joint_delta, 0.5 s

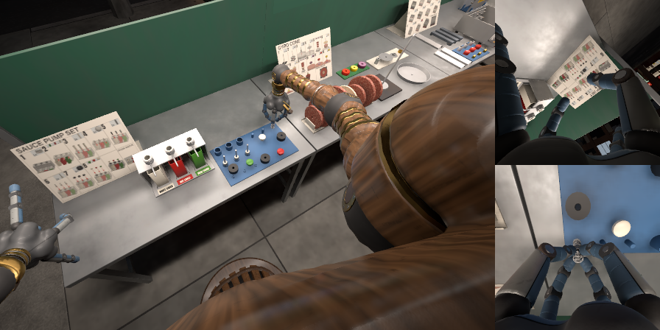R joints 49 61 -84 45 65 -73 -49, 759 -565 887, 0 0 -100, 68 73 0, 17, tips 0 -17 179, 19 0 179, 0 20 179, -18 0 179. L joints 100 77 -125 133 9 -46 -23, 570 439 1082, 75 2 -66, -3 100 0, 57, tips 0 39 179, 146 0 158, 0 -38 179, -145 0 158. Torso joints 544. Base. Camera 96 -32 1773, 45 -25 -86, -48 -88 0

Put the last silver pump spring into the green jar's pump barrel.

R547529490624502438567484t500506497i493500497m500491496r509500496 L500500499500499501500501t500500500i500500500m500500500r499500500 B500500500
